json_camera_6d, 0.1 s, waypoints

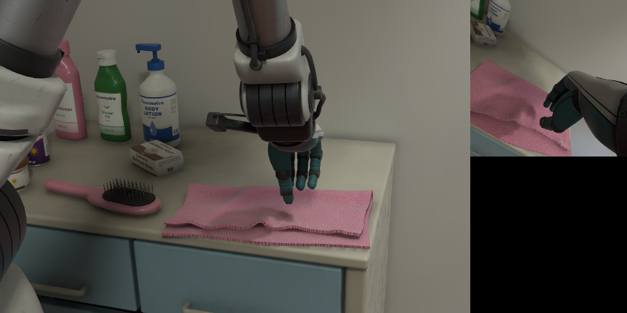R 80 45 927, 8 85 52, 27 -52 81, 19, tips 15 29 124, 21 64 125, 4 64 125, -13 64 122. Camera 1305, -4 -92 -38
{"arm": {"position": [0.080, 0.045, 0.927], "rotation": [-0.960, -0.078, 0.270, 0.270, -0.521, 0.810], "gripper": 0.019, "thumb": [0.015, 0.029, 0.124], "index": [0.021, 0.064, 0.125], "middle": [0.004, 0.064, 0.125], "ring": [-0.013, 0.064, 0.122]}}

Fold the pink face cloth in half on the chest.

{"arm": {"position": [0.122, 0.056, 0.919], "rotation": [-0.955, -0.087, 0.284, 0.280, -0.588, 0.759], "gripper": 0.020, "thumb": [0.015, 0.029, 0.125], "index": [0.021, 0.064, 0.125], "middle": [0.004, 0.064, 0.125], "ring": [-0.012, 0.064, 0.121]}}
